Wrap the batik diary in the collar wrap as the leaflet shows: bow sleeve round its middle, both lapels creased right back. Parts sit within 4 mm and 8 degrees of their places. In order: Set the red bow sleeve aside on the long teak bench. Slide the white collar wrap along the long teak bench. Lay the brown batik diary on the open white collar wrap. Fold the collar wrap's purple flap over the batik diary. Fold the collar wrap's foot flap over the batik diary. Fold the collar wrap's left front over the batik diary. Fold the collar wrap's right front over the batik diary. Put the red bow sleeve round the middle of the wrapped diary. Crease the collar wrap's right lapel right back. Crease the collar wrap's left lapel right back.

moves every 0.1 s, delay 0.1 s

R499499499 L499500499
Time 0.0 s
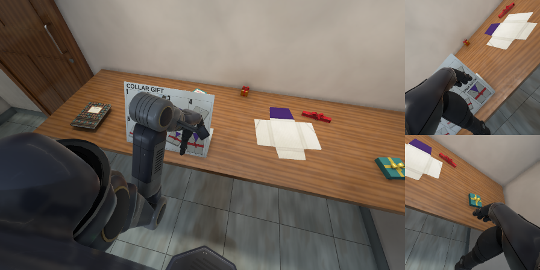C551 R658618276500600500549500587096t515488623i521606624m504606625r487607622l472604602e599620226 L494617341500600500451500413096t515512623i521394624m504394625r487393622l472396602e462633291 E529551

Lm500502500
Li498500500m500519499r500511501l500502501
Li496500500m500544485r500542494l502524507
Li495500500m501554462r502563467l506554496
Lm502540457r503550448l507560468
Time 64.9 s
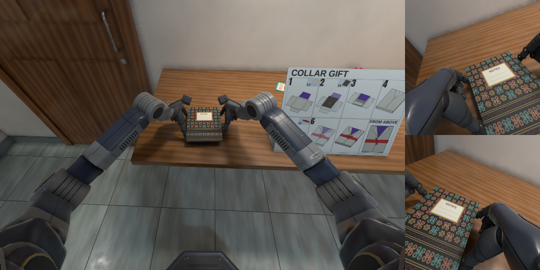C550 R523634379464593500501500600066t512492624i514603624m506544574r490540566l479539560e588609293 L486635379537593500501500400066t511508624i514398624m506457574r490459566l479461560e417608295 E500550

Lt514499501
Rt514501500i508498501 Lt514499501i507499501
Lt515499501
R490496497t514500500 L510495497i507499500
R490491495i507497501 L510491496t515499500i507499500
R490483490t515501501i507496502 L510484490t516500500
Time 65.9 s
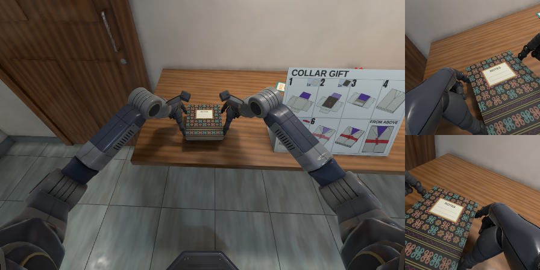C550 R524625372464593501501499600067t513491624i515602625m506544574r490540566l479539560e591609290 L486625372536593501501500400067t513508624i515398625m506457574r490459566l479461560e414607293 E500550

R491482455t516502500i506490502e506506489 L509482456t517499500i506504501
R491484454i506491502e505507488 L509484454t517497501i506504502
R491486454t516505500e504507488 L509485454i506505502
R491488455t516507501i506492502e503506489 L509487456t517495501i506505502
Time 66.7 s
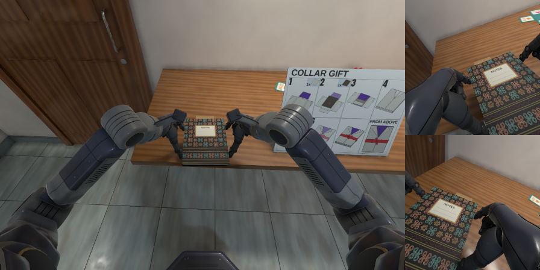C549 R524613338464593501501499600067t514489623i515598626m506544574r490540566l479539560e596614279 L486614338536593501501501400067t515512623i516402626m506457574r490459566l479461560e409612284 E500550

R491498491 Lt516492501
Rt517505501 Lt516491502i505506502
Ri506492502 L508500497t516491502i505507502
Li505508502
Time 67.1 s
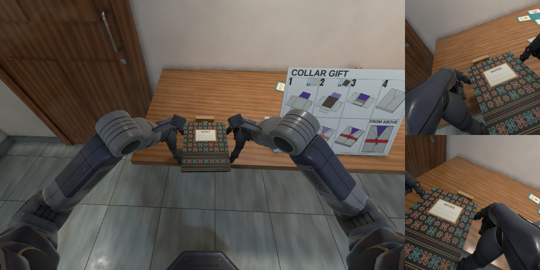C549 R524613337464593501501499600066t514489623i515596626m506544574r490540566l479539560e596614279 L486613336536593500501500400067t515511623i515402626m506457574r490459566l479461560e409612284 E500550

Ri506494501 Lt516492501i505508502 E498500
Rt516506501 Lt516493501i505509502 E484499
Rt515506501i505495501 Lt516494501 E459496
Ri506495501 E428493
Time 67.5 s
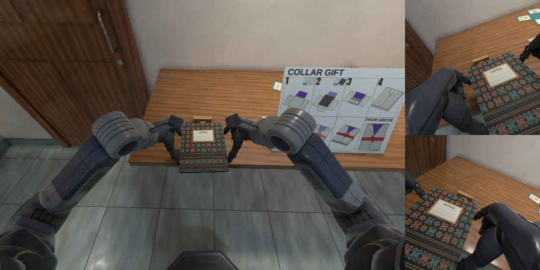C549 R514613338464593497491500600066t514489623i515597626m506544574r490540566l479539560e591614288 L476613334536593504511500401067t515512623i515403626m506457574r490459566l479461560e404612274 E494549

E398490
Rt514505501i505494502 Lt515494501i504509502 E372488
Ri506493502 E354486
E345486
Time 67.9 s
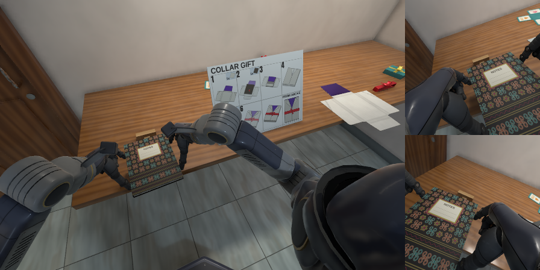C546 R457614328471593478440500580066t514489623i515597626m506544574r490540566l479539560e549615326 L427614305528593523562500421067t515512622i515404626m506457574r490459566l479461560e398613216 E463546

Rt513505501i505493502 E345485
E354486
Li505508502 E371488
Rt513505501 E397490
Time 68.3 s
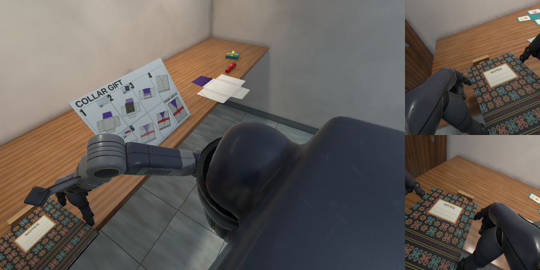C543 R413615289487593466406500535066t514489623i515596626m506544574r490540566l479539560e492616337 L400615253512593534594500466067t515512622i515404626m506457574r490459566l479461560e423614163 E430543

Rt512505501 Li506508502 E429493
Ri505494501
Ri506495501
Ri506496501 Li506507501
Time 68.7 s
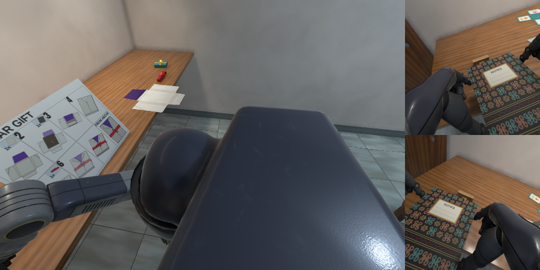C541 R402615266496593464401500512066t514490623i515597626m506544574r490540566l479539560e467616331 L398616228503593536599500490067t515512622i515404626m506457574r490459566l479461560e442615146 E416542

Rt512505501
Ri506495501
Ri506494502 Li506507502
Rt512504501i506493502 Lt514494501i506508502
Ri506492502 Lt514494501i506509502
hold
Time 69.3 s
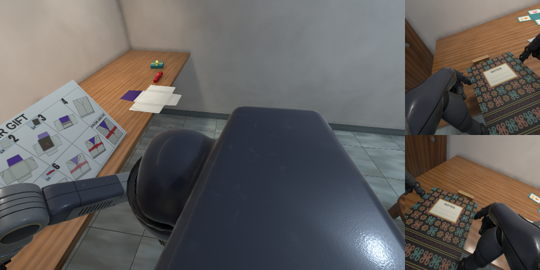C541 R402615265496593464401500512065t513490623i515598626m506544574r490540566l479539560e466616331 L398616227503593536600500491067t515512623i515404626m506457574r490459566l479461560e442615145 E416542

Rt512504501
Rt511504501i506492502
Ri506491502 Lt513494501 B500499500
B500498500
B500496500
Ri506490502 B499495499
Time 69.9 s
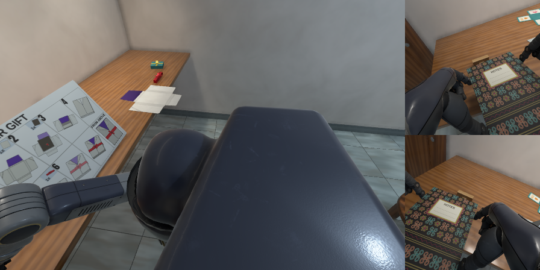C541 R402615265496593464401500512065t512490623i515597626m506544574r490540566l479539560e466616331 L398616227503593536600500491066t515511623i515404626m506457574r490459566l479461560e442615146 E416542

Lt512494501 B499493499
B500492500
Rt511504501 Lt511494501 B500491500
B499491499
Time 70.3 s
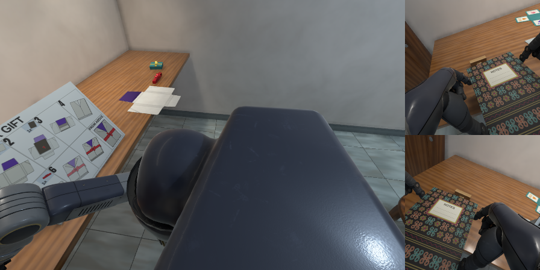C541 R402615265496593464401500512065t512490623i515597626m506544574r490540566l479539560e466616331 L398616227503593536600500491066t515511623i515404626m506457574r490459566l479461560e442615145 E416542

Li506509502 B499490499
Lt510495501 B499490499
Rt510504501 B499490500
Lt510495501 B499490500
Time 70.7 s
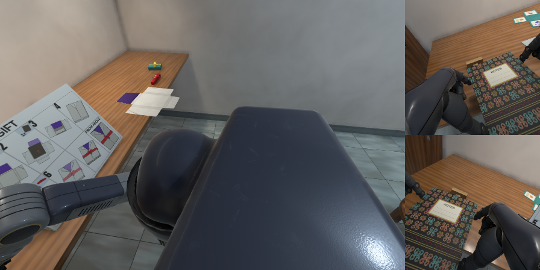C541 R402615265496593464401500512065t512491623i515597626m506544574r490540566l479539560e466616331 L398616227503593536600500491065t515510623i515404626m506457574r490459566l479461560e442615145 E416542

Lt510495501 B500491499
Lt509495501 B500492499
Rt510504501 B499493500
B499493500
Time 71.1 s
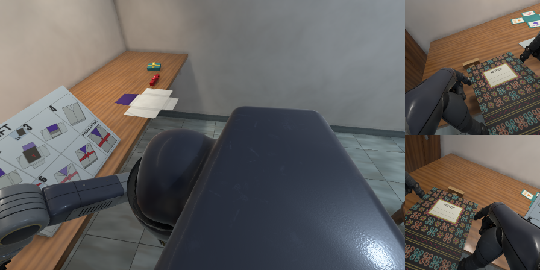C541 R402616265496593464401500512064t512491623i515597626m506544574r490540566l479539560e467616330 L398616227503593536600500491065t514510623i515404626m506457574r490459566l479461560e442615145 E416542

B500495499
Lt509495501 B500497499
hold
B500499500
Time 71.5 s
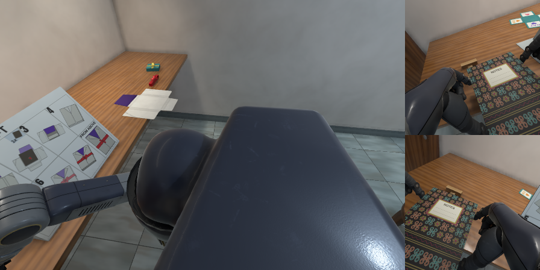C541 R402615265495593464401500512064t512491623i515597626m506544574r490540566l479539560e467616330 L398616227503593536600500491064t514509623i515404626m506457574r490459566l479461560e442615145 E416542

Lt508496501 B500498500
B500497500
B500495500
Rt509504501 B499494500
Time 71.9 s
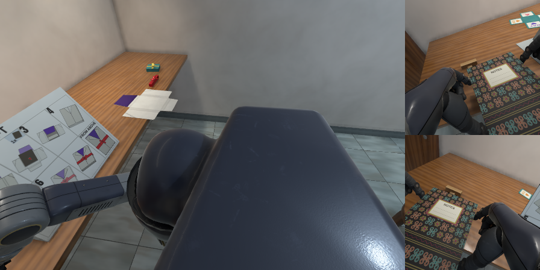C541 R402615265495593464401500512064t512491623i515596626m506544574r490540566l479539560e466617331 L398616227503593536600500492064t514509623i515404626m506457574r490459566l479461560e442615146 E416542

B499493500
Lt508496501 B499492499
B499490499
B499490499
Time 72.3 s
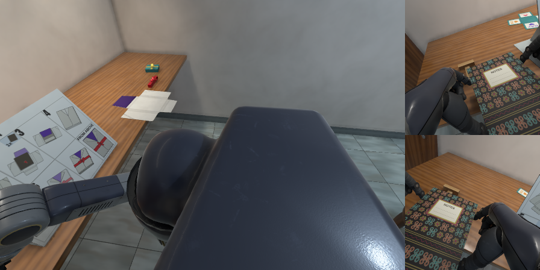C541 R402615265495593464401500512064t512491623i515596626m506544574r490540566l479539560e466617331 L398616227503593536600500492064t514509623i515404626m506457574r490459566l479461560e442615146 E416542

B500490500
B500490500
B499490499
B499491499
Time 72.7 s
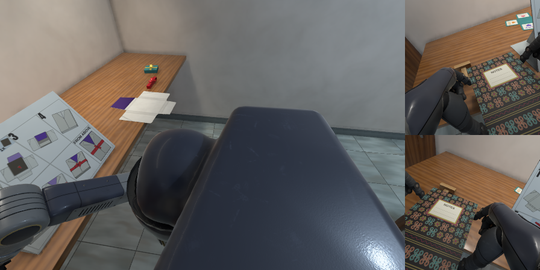C541 R402616265495593464401500512064t512491623i515596626m506544574r490540566l479539560e466617330 L398616227503593536600500492064t514509623i515404626m506457574r490459566l479461560e442615145 E416542

Lt507496501 B499492499
B500492500
B500493500
Li507508502 B500495500
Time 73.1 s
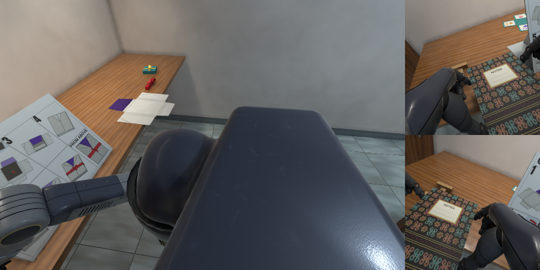C541 R402615265495593464401500512063t512491623i515596626m506544574r490540566l479539560e466617330 L398616227503593536600500492064t513509623i515404626m506457574r490459566l479461560e442615145 E416542

hold
B500499500
hold
B499498500
